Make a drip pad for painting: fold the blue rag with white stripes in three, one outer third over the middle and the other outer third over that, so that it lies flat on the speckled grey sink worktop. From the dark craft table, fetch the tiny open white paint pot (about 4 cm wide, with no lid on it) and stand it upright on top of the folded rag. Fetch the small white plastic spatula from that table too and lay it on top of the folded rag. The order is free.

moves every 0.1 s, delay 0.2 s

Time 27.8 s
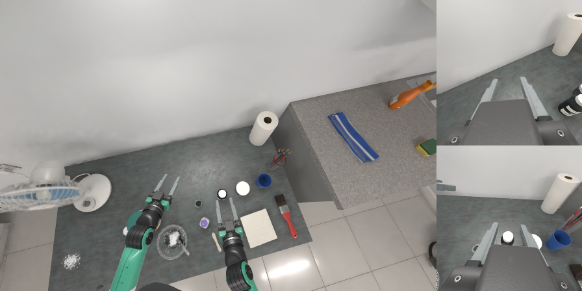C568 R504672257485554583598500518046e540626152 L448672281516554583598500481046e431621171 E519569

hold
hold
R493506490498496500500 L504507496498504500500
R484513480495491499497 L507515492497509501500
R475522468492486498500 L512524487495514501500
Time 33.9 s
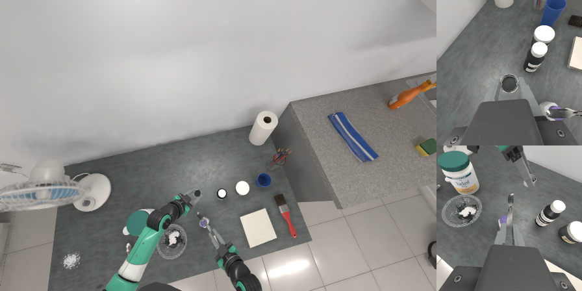C569 R494694226453571552575501567012e538622142 L474698266541580543573500431037e428627187 E519569

R558479545507525503500 L503484514500491500500
R558479544507525502500 L504484514500491500500
R556479544507525502500 L504485514500491500500
R550482538506522501500 L503487512500492500500
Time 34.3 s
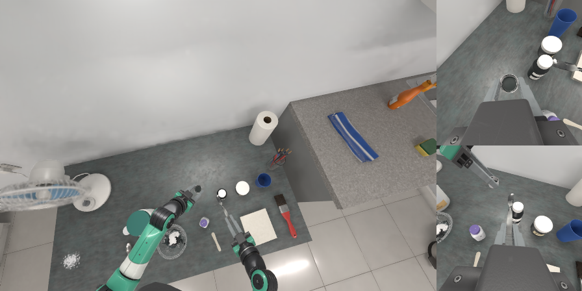C569 R512687241465565567589500546012e524623144 L475693271536580548580500440037e427627189 E519569

R541485531505518501500 L502489510500493500500
R527490520503512501500
hold
hold
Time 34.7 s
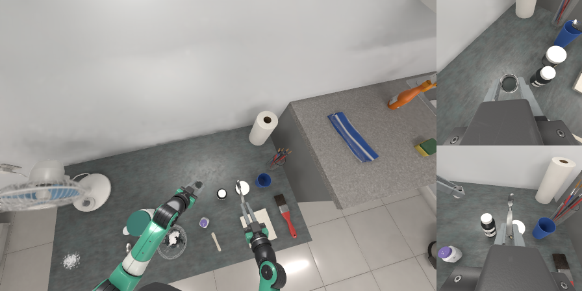C569 R528681254482559578597500523012e522625150 L476689275531580551585500448037e427628192 E519569

L500500500
hold
hold
hold
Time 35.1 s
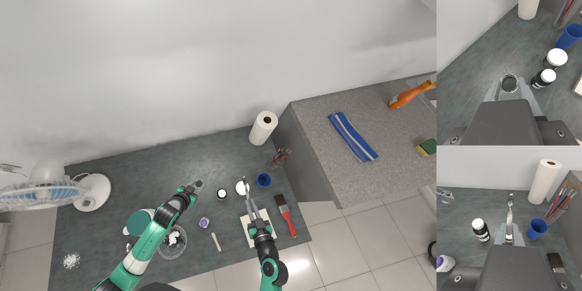C569 R532679257486558580599500517012e522626152 L476688276530580551586500449037e428628193 E519569

hold
R500498500 L500498500
R500492500e500492500 L500491500e500491499
R500483500e500482500 L500483500e500482499
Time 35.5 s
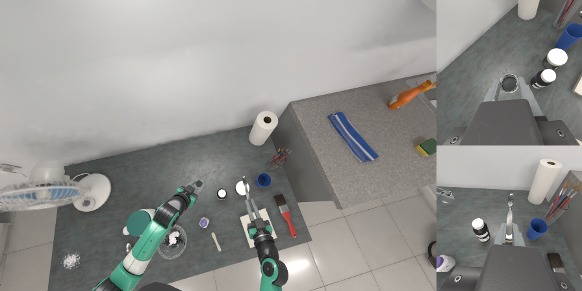C569 R532679257486558580599500517012e522626152 L476688276530581551586500449037e428628193 E519569

R500475500e500474500 L500475500e500474500
R500474500e501472500 L500474500e500472500
R500478500e500476500 L500478500e500476500
R500486500 L500486500
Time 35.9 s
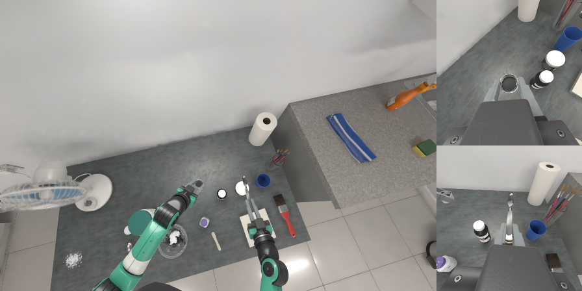C569 R532679257486558580599500517012e522626152 L476688276530580551586500449037e428628193 E519569

hold
hold
hold
hold
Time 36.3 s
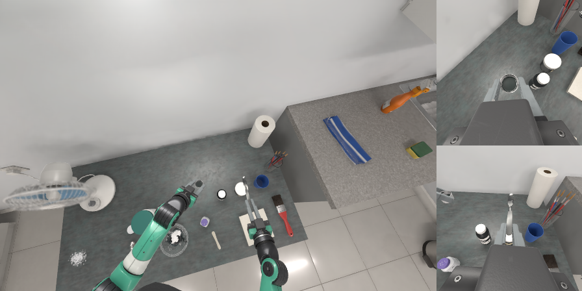C569 R532679257486558580599500517012e522626152 L476688276530581551586500449037e428628193 E519569

B500499500
B504495496
R500500500 B510486488
B517476478
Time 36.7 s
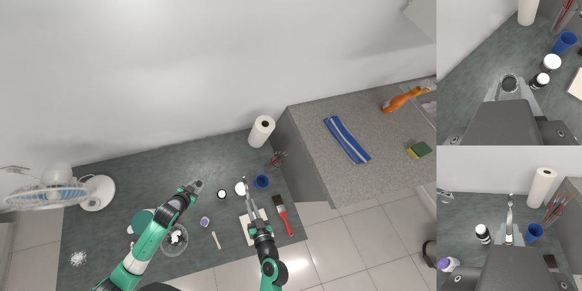C569 R532679257486558580599501517012e522626152 L476688276530581551586500449037e428628193 E519569

B523466470
B528459463
B532452458
B535447453
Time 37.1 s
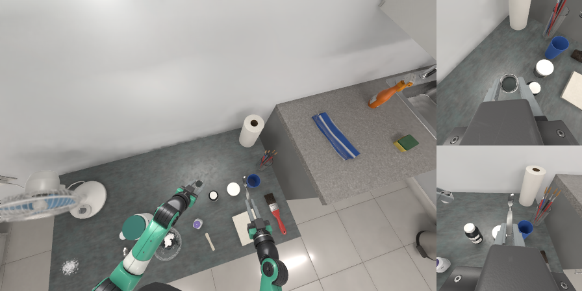C569 R532679257486558580599501517012e522626152 L476688276530581551586500449037e428628193 E519569

B537444450
B537444450
B537445451
B535448454
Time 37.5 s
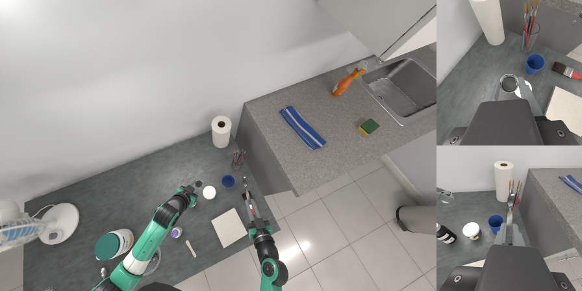C569 R532679257486558580599500517012e522626152 L476688276530581551586500449037e428628193 E519569

B531453458
B527460464
B522468471
B516478479
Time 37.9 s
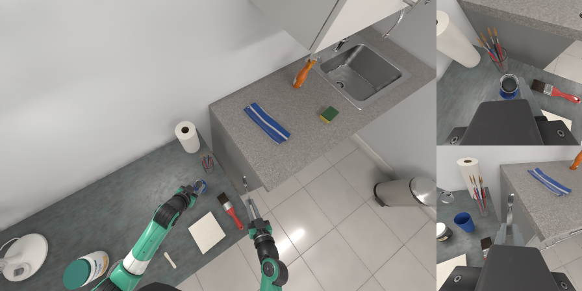C568 R532679257486558580599500517012e522626152 L477688276530581551586500449037e428628193 E519569

B509488488
B505495497
B508496502
B519493505
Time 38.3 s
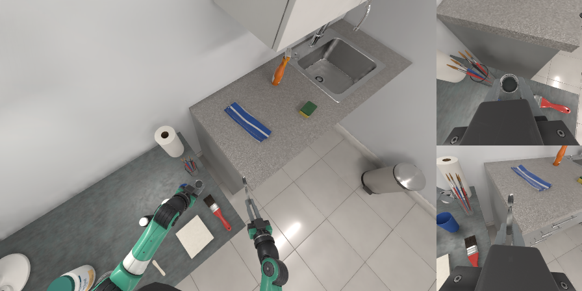C569 R532679257486558580599500517012e522626152 L477688276530581551586500449037e428628193 E519569

B532488507
B542484509
B550481511
B557478512
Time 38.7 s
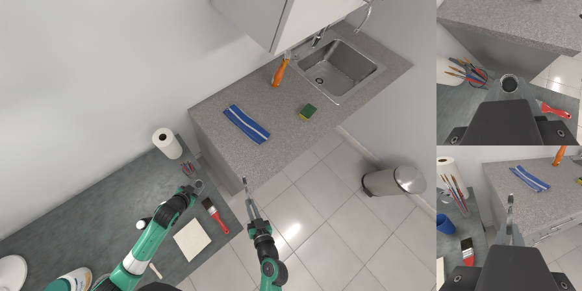C569 R532679256486558580599501517012e522626152 L476688276530580551586500449037e428628193 E519569

B562476513
B564476514
B564476514
B562477513
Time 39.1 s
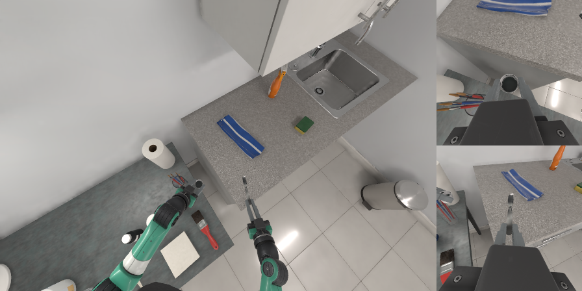C569 R532679257486558580599500517012e522626152 L477688276530580551586500449037e428628193 E519569

B557478512
B551480511
B543483510
B534487508
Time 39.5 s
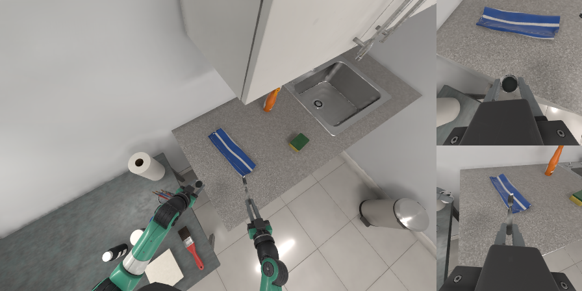C568 R532679257486558580599500517012e522626152 L477688276530580551586500449037e428628193 E519569

B524491505
B512496503
hold
hold
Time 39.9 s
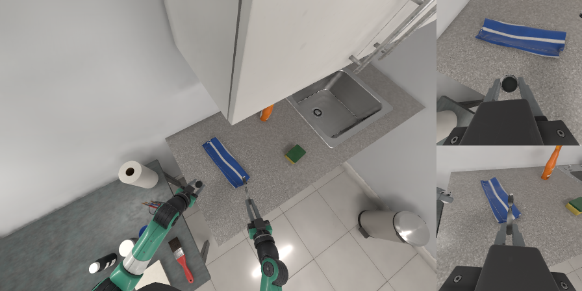C568 R532679257486558580599500517012e522626152 L477688276530580551586500449037e428628193 E519569

hold
hold
hold
R500501501 L501500502
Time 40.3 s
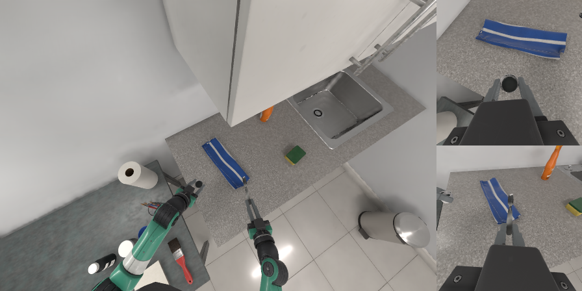C569 R532679257486558580599500517012e522626152 L476688276530580551586500449037e428628193 E519569

R498503509500497500500 L507501513
R495507518499493500500 L514503526
R492511528499489500500 L522504542
R490515534498486499500 L527504552500499500500
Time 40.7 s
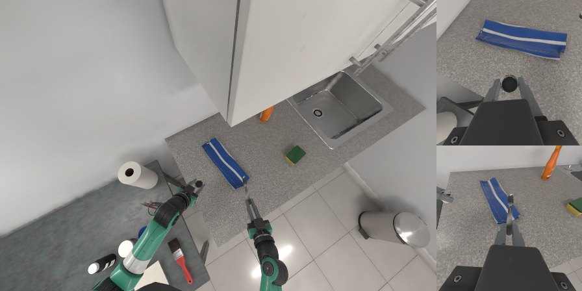C569 R532680257486558580598500517011e522626152 L477688277530581551586500449037e428628194 E519569

R489516537498483499500 L529504558
R489516539498481499500 L530504560
R489516539498479499500 L530505559500499500500
R489516538499478499500 L530505558
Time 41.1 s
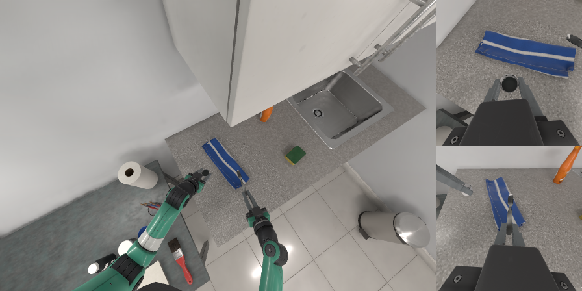C569 R529684267475559576595500531011e527629165 L485690292530580551587500450037e437629208 E519569

R490514533501479501500 L526504550
R492510526504482503500 L521503541
R495507516506488504500 L514502527
R497504509506493504500 L508501516
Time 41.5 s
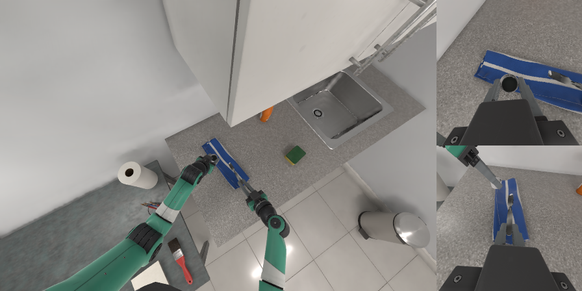C569 R525689280458560568585500553011e534628185 L494691311529580552587500451037e448625228 E519569

L504500507
L501500502501499500500
hold
hold
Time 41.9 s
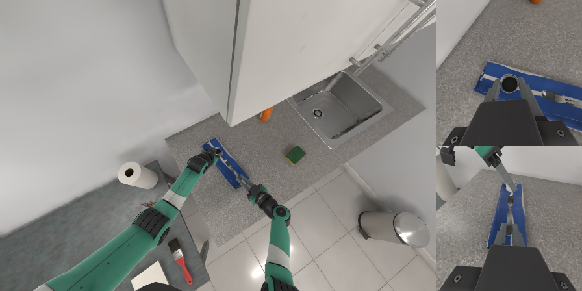C569 R523691284448554566578500562012e538625195 L498692318529580552587500451037e452620237 E519569

L501500500500500500500
hold
hold
L500500500
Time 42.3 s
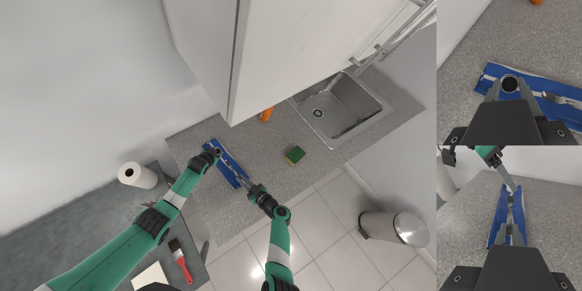C569 R523691284448554566578500562012e538625195 L498692318529580552587500451037e452621236 E519569

R500504500498500499500 L500504500
R500512501495500496500 L499510500
R500520501492500494500 L500517500
R500526501490500492500 L500522500
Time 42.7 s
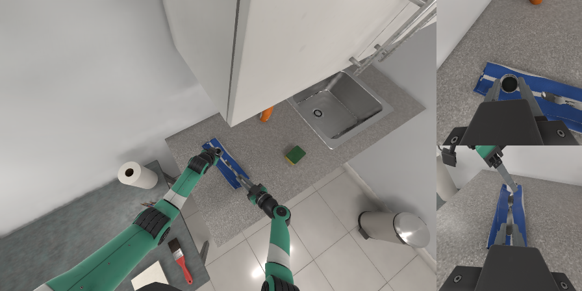C569 R523691284448554566578500562012e538625195 L498692318529580552587500451037e453620237 E519569

R500525500491500493500 L500522500
R500522500 L500519500
R500516500497500498510 L499514500500500500510
R500509500499500499507 L500508500500500500506
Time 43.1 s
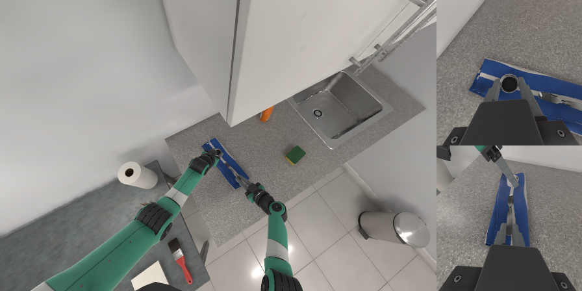C569 R523699285452564560578500562012e539624200 L498698319529580552587500451037e455618240 E519569

hold
hold
R500500500500500500510 L500500500500500500513
hold
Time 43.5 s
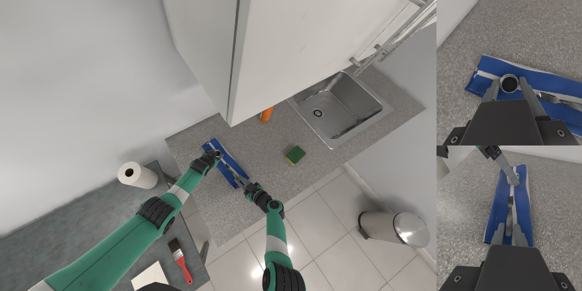C569 R523703285453566559578500562018e539622204 L498702319529580552587500451043e456615244 E519569

hold
hold
hold
hold
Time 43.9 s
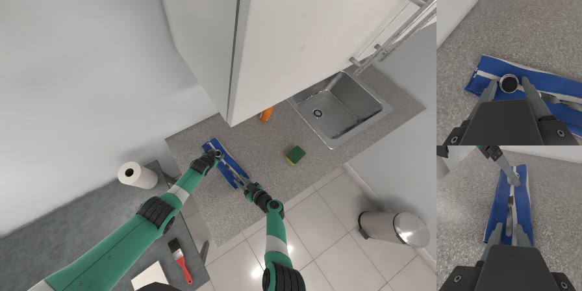C569 R523703284453566559578500562028e539622204 L498702319529580552587500451056e456615244 E519569

hold
hold
hold
hold
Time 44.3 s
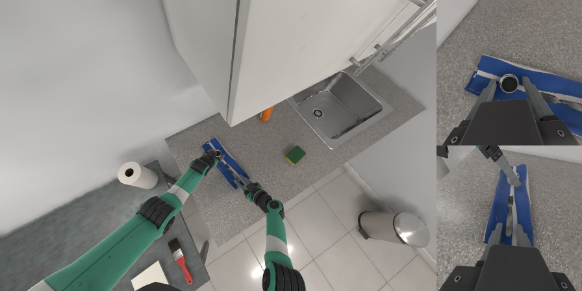C569 R523703285453566559578500562028e539622204 L498702319529580552587500451056e456615244 E519569

hold
hold
hold
hold
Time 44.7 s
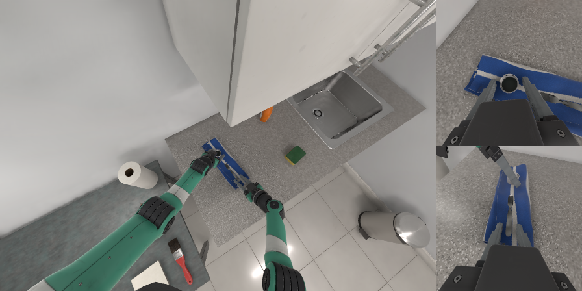C569 R523703285453566559578500562028e539622204 L498702319529580552587500451056e456615244 E519569

hold
hold
hold
hold
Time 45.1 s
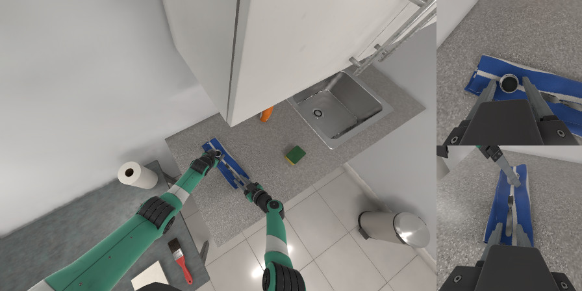C569 R523703285453566559578500562028e539622204 L498702319529580552587500451056e456615244 E519569

hold
hold
hold
hold
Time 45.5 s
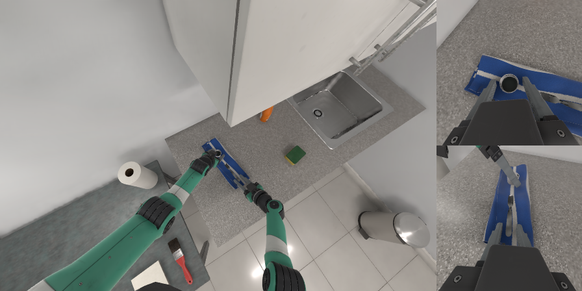C569 R523703285453566559578500562028e539622204 L498702319529580552587500451056e456615244 E519569

hold
hold
hold
hold
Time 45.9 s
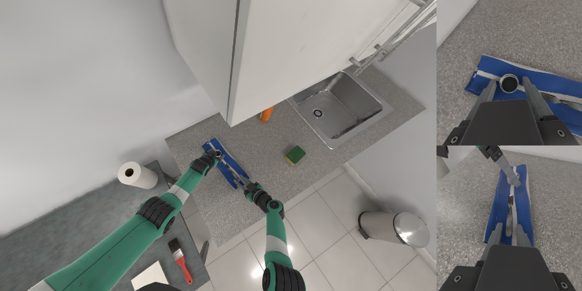C569 R523703285453566559578500562028e539622204 L498702319529580552587500451056e456615244 E519569

hold
hold
hold
hold
